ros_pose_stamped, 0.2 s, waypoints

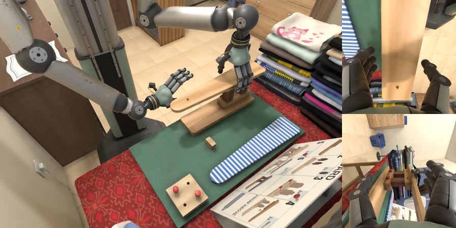R 275 271 121, -18 98 -5, -1 5 100, 119, tips 0 -69 145, 23 67 147, 0 67 147, -23 67 147. L 374 419 181, 0 -4 -100, -99 -13 0, 105, tips 0 62 145, 23 -61 147, 0 -60 147, -23 -60 147. Camera 868 -22 730, -61 22 -76, 41 91 -6
right_pose: {position: {x: 0.2747, y: 0.2708, z: 0.1212}, orientation: {x: 0.064, y: -0.722, z: -0.686, w: 0.062}}
right_gripper: {position: 0.1186}
right_thumb: {thumb_x: 0.0000, thumb_y: -0.0691, thumb_z: 0.1452}
right_index: {index_x: 0.0230, index_y: 0.0674, index_z: 0.1465}
right_middle: {middle_x: 0.0000, middle_y: 0.0671, middle_z: 0.1466}
right_ring: {ring_x: -0.0230, ring_y: 0.0671, ring_z: 0.1467}
left_pose: {position: {x: 0.3744, y: 0.4187, z: 0.1809}, orientation: {x: 0.750, y: -0.661, z: 0.013, w: 0.013}}
left_gripper: {position: 0.1048}
left_thumb: {thumb_x: 0.0000, thumb_y: 0.0620, thumb_z: 0.1452}
left_index: {index_x: 0.0230, index_y: -0.0606, index_z: 0.1474}
left_middle: {middle_x: 0.0000, middle_y: -0.0605, middle_z: 0.1471}
left_ring: {ring_x: -0.0230, ring_y: -0.0605, ring_z: 0.1468}

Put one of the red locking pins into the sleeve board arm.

right_pose: {position: {x: 0.2747, y: 0.2707, z: 0.1211}, orientation: {x: 0.064, y: -0.722, z: -0.686, w: 0.062}}
right_gripper: {position: 0.1191}
right_thumb: {thumb_x: 0.0000, thumb_y: -0.0694, thumb_z: 0.1446}
right_index: {index_x: 0.0230, index_y: 0.0671, index_z: 0.1462}
right_middle: {middle_x: 0.0000, middle_y: 0.0672, middle_z: 0.1463}
right_ring: {ring_x: -0.0230, ring_y: 0.0672, ring_z: 0.1464}
left_pose: {position: {x: 0.3741, y: 0.4186, z: 0.1783}, orientation: {x: 0.750, y: -0.661, z: 0.013, w: 0.013}}
left_gripper: {position: 0.1056}
left_thumb: {thumb_x: 0.0000, thumb_y: 0.0624, thumb_z: 0.1452}
left_index: {index_x: 0.0230, index_y: -0.0610, index_z: 0.1473}
left_middle: {middle_x: 0.0000, middle_y: -0.0609, middle_z: 0.1470}
left_ring: {ring_x: -0.0230, ring_y: -0.0609, ring_z: 0.1467}
